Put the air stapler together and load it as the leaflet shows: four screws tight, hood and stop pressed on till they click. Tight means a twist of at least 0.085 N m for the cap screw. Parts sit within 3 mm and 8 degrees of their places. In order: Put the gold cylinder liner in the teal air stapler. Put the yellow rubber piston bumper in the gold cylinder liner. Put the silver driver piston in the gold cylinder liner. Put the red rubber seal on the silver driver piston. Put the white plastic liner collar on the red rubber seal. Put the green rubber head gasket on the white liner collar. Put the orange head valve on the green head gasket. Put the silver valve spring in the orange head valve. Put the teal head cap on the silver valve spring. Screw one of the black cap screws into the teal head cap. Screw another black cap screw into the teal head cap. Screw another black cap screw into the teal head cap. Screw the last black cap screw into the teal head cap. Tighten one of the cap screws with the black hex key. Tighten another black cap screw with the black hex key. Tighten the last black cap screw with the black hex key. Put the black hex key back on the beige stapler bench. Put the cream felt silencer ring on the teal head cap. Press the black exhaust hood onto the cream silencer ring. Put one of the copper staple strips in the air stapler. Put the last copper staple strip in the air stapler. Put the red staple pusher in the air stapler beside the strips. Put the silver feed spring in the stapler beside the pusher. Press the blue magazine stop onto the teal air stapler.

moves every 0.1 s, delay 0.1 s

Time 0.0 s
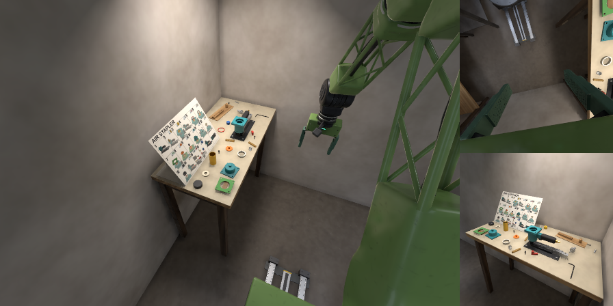C545 R587644398500600500408500540104e574490328 E523545

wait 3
R500499500e499503496
Re499505493
Re498506492
Re498507491
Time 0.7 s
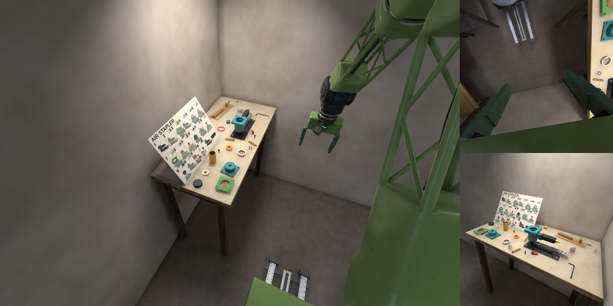C545 R587641398500600500408500540104e573489326 E523545

Re498509490
Re498510489
Re498510488
Re498512487
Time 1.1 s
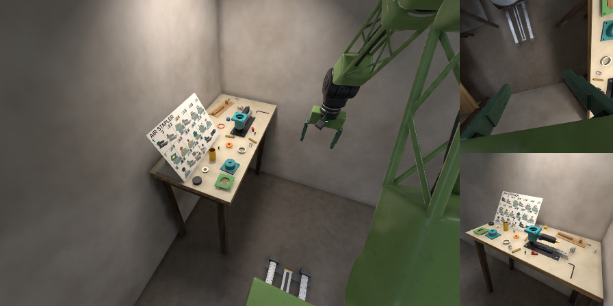C545 R587635398500600500408500540104e572486322 E523545

Re497513486
Re497514486
Re497514487
Re498514487
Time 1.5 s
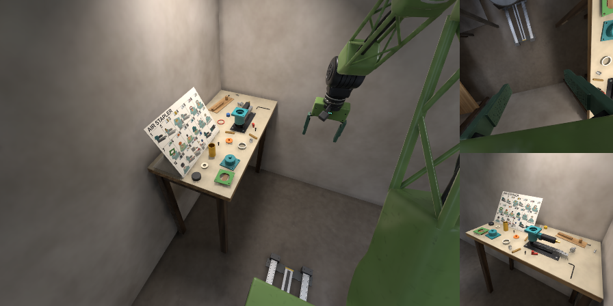C545 R587625398500600500408500540104e571483315 E523545

Re498514487
Re498515488
Re498515488
Re498515488
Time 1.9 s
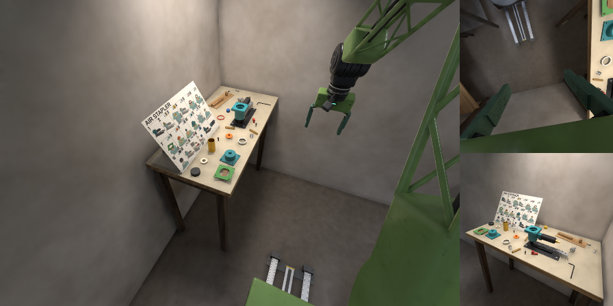C545 R587617398500600500408500540104e570480311 E523545

Re498515488
Re498516489
Re498516490
Re498513492
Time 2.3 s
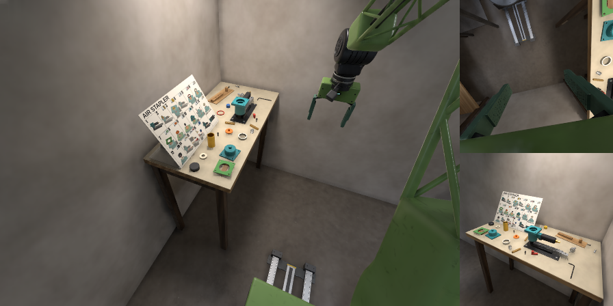C545 R587608398500600500408500540104e569477306 E523545

R500500500e499510494
Re499508496
Re499507497
R500501500
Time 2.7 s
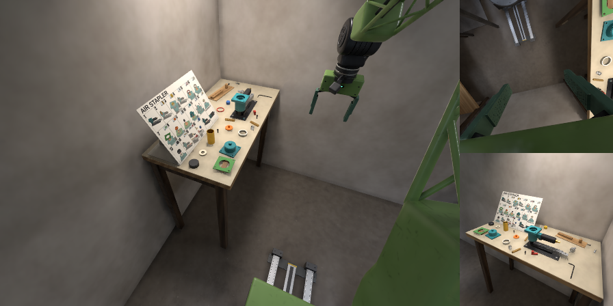C545 R587602398500600500408500540104e569477303 E523545

hold
hold
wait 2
B504500505
B512500515
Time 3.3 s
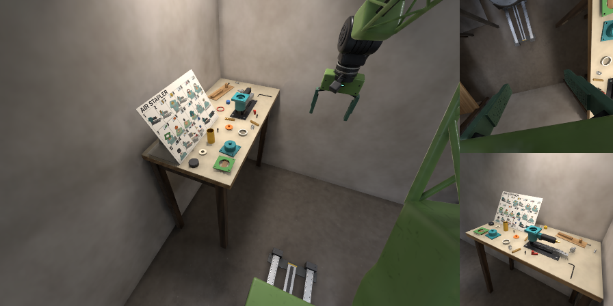C545 R587602398500600500408500540104e569477302 E523545

B522500527
B531500538
B539499548
B547496557
